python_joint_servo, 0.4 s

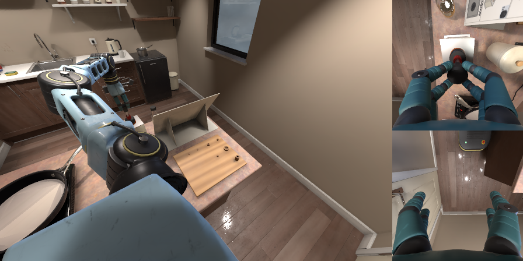R joints -31 146 33 94 -44 77 120, 485 -240 1285, 0 0 -100, 0 100 0, 112, tips 19 -66 131, 19 66 131, -19 66 131, -19 -66 131. L joints 64 117 -83 51 109 -85 28, 78 782 1174, -1 0 -100, 8 -100 0, 14, tips 19 15 130, 19 -15 130, -19 -15 131, -19 15 131. Torso joints 877. Base. Head 58 45. Camera 95 71 1580, 38 60 -71, 85 -53 0
right.servo_j([-0.545, 2.556, 0.571, 1.638, -0.768, 1.340, 2.095])
right.gripper.move(0.112)
right.move_thumb(0.019, -0.066, 0.131)
right.move_index(0.019, 0.066, 0.131)
right.move_middle(-0.019, 0.066, 0.131)
right.move_ring(-0.019, -0.066, 0.131)
left.servo_j([1.117, 2.046, -1.447, 0.886, 1.905, -1.486, 0.494])
left.gripper.move(0.014)
left.move_thumb(0.019, 0.015, 0.130)
left.move_index(0.019, -0.015, 0.130)
left.move_middle(-0.019, -0.015, 0.131)
left.move_ring(-0.019, 0.015, 0.131)
torso.move(0.877)
base.move(0.000, 0.000, 0.000)
head.move(1.011, 0.784)

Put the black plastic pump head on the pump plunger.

right.servo_j([-0.546, 2.557, 0.571, 1.637, -0.768, 1.341, 2.095])
left.servo_j([1.117, 2.043, -1.448, 0.881, 1.904, -1.486, 0.492])
left.gripper.move(0.000)
left.move_thumb(0.019, 0.008, 0.128)
left.move_index(0.020, -0.004, 0.126)
left.move_middle(-0.018, -0.001, 0.126)
left.move_ring(-0.018, 0.001, 0.125)
head.move(1.009, 0.784)
